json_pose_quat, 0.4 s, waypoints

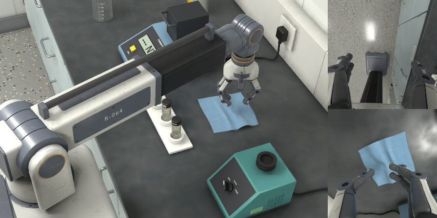R 230 -751 54, 1 -1 -100, 43 91 -1, 32, tips 0 -26 146, 12 23 146, -12 23 147. L 593 -98 260, 0 0 -100, 0 -100 0, 126, tips 0 75 145, 12 -74 147, -12 -74 147. Camera -707 -154 1134, 65 -26 -72, -36 -93 1
{"right": {"position": [0.230, -0.751, 0.054], "rotation": [0.004, 0.218, 0.976, -0.004], "gripper": 0.032, "thumb": [0.000, -0.026, 0.146], "index": [0.012, 0.023, 0.146], "middle": [-0.012, 0.023, 0.147]}, "left": {"position": [0.593, -0.098, 0.260], "rotation": [0.001, -1.000, 0.000, 0.000], "gripper": 0.126, "thumb": [0.000, 0.075, 0.145], "index": [0.012, -0.074, 0.147], "middle": [-0.012, -0.074, 0.147]}}

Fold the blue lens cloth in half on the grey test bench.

{"right": {"position": [0.230, -0.751, 0.057], "rotation": [0.006, 0.368, 0.930, -0.002], "gripper": 0.014, "thumb": [0.000, -0.013, 0.142], "index": [0.012, 0.014, 0.144], "middle": [-0.012, 0.014, 0.144]}}
